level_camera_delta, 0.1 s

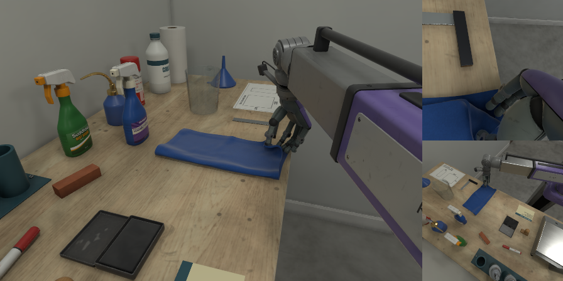R 163 369 618, -45 87 -21, 79 50 36, 31, tips 15 25 122, 21 70 123, 4 70 123, -12 71 119, -28 73 108. Camera 405, -1 50 86, 100 1 0

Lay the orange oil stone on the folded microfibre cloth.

R499490500500500500505t500496500i500504500m500504500r500504500l500504500
